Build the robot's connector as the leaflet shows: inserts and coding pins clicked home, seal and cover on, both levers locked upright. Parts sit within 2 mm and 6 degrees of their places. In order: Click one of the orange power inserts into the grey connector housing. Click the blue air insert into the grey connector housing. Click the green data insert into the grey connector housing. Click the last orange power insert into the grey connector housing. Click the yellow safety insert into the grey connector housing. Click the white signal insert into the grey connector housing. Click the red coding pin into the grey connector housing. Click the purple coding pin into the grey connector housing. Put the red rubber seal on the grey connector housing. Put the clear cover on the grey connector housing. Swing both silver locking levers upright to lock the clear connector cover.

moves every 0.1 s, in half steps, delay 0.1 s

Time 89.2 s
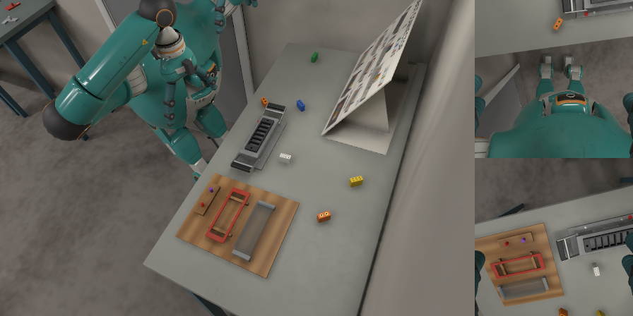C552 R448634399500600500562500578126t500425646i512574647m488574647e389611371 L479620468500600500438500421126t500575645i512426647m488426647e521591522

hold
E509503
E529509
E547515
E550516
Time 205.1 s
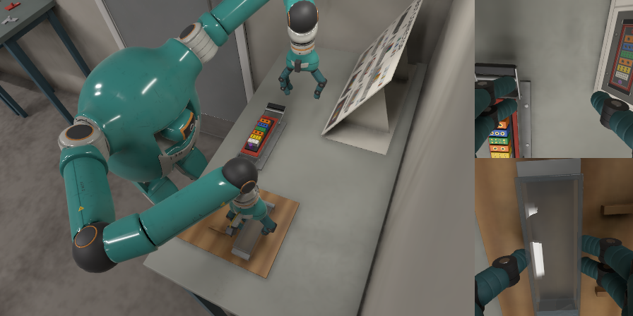C552 R479690339500600500412500547042t500470645i512530646m488530646e411637309 L521668434500600500589500454070t500544646i512457647m488457647e512614508

R501482502
R500494500
hold
hold
R505492530
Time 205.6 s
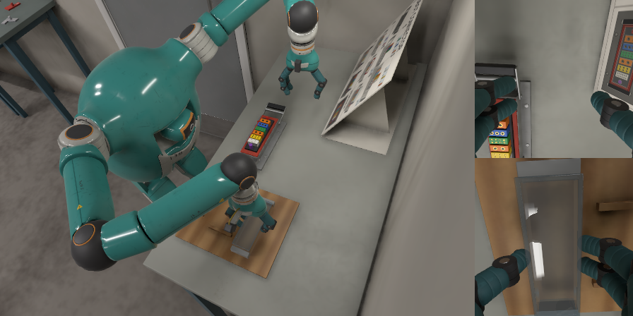C552 R479687339500600500412500547042t500470645i512530646m488530646e411636309 L521668434500600500589500454070t500544646i512457647m488457647e512614508

R509484565499500503500
R511476594500500504500
R511472609e558478540
R510472614501500504500e563474549
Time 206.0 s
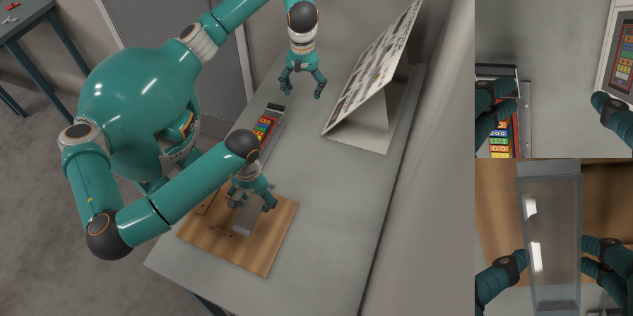C552 R481682358498600500412498547042t500470645i512530646m488530646e421633315 L521668434500600500589500454070t500544646i512457647m488457647e512614508

R513476617502500506500e568478558
R514482619502500506500
R514482619501500504500
R513486617501500504500
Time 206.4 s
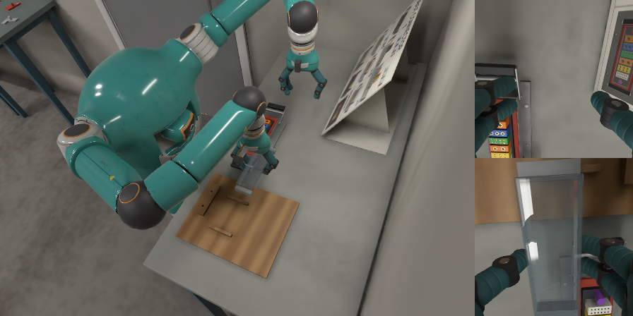C552 R483678380494600501412495547042t500470645i512530646m488530646e432630325 L521668434500600500589500454070t500544646i512457647m488457647e513615507

R513490617501500504500
R514490612501500504500e550484584
R512490600e540484579
R509496576501500502500e527494561
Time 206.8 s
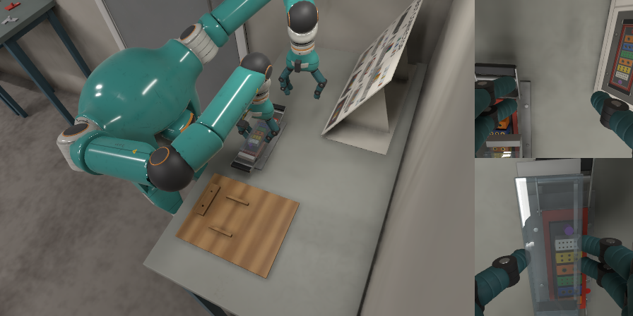C552 R486676405491600501412492547042t500470645i512530646m488530646e445627343 L521668434500600500589500454070t500544646i512457647m488457647e513615507

R505504549e517498541 Le500498500
R501514521
R500512504
R500504500
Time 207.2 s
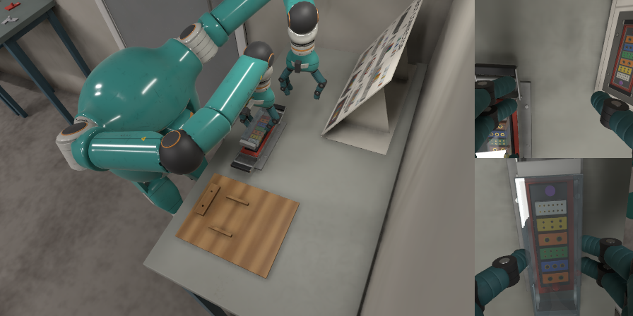C552 R487677414490600501412491547042t500470645i512530646m488530646e449627353 L521668434500600500589500454070t500544646i512457647m488457647e513615507

hold
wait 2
R500502500
R500504500503500501500
R500512500
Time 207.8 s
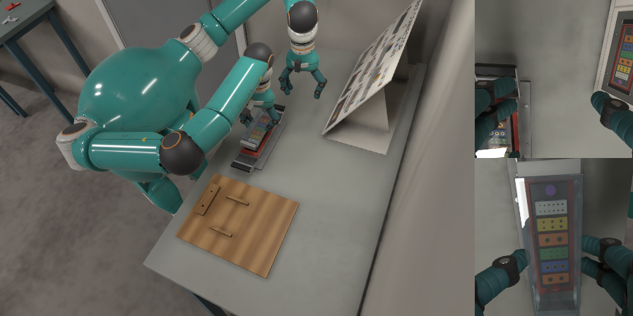C552 R487678414491600501412491547042t500470645i512530646m488530646e449627353 L521668434500600500589500454070t500544646i512457647m488457647e513615508

R502516499
R502516499
R503514501
R503512501
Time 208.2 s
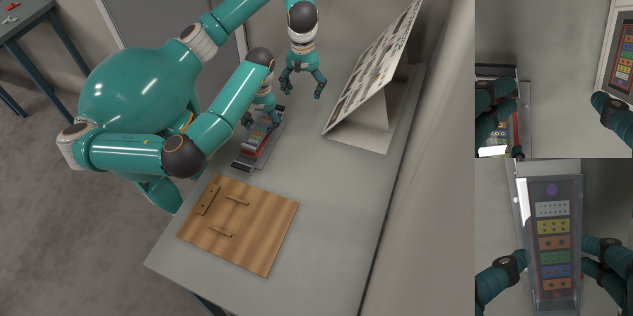C552 R487681414490599502412490547042t500470645i512530646m488530646e450629352 L521668434500600500589500454070t500544646i512457647m488457647e513615508

R500510500
R496506500
R491502499
R491500499498500494500
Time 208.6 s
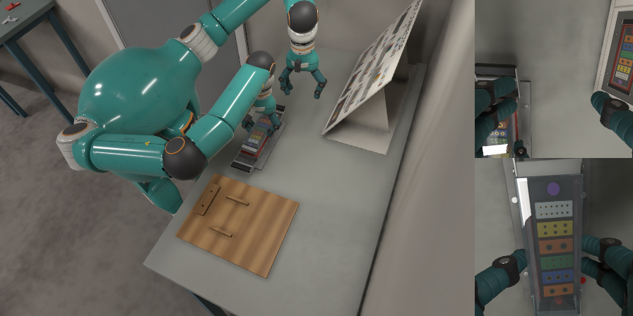C552 R487683414490599502412490547042t500470645i512530646m488530646e450631351 L521668434500600500589500454070t500544646i512457647m488457647e513615508

R496502500498500490500
R498504501498498488500
R499506503498500490500
R501504502498500494500
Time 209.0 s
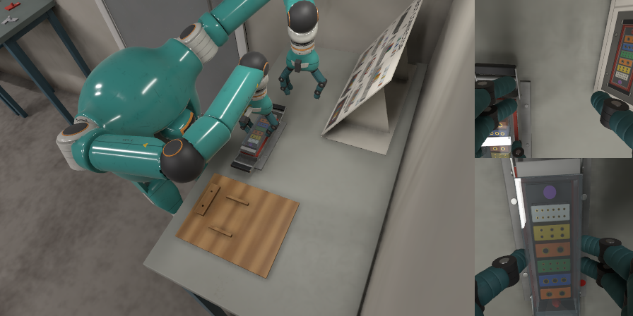C552 R486684414496600501411496546042t500469645i512529646m488529646e449630350 L521668434500600500589500454070t500544646i512457647m488457647e513615508

R500502500499500498500 L500500500
hold
hold
Rt500508498i500494499m500494499
